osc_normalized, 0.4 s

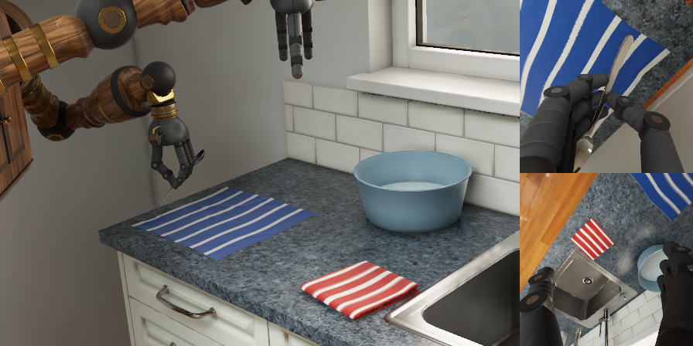R 686 31 423, 0 0 -100, 0 100 0, 126, tips 0 -75 145, 23 74 147, 0 74 147, -23 74 147. L 396 348 101, 6 -6 -100, -96 26 -7, 0, tips 0 8 144, 23 -6 146, 0 -6 146, -23 -3 145. Camera 682 -1374 718, -5 94 -34, 100 3 -8

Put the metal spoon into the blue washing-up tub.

[0.000, 0.000, 0.000, 0.000, 0.000, 0.000, -1.00, 0.000, 0.000, 0.000, 0.000, 0.000, 0.000, 0.000, 0.000, 0.000, 0.000, 0.000, 0.000, 0.423, -0.050, 0.289, -0.148, -0.116, 0.344, 1.00, 0.000, -0.009, -0.005, 0.000, 0.000, 0.000, 0.000, 0.000, 0.000, 0.000, 0.006, -0.004]
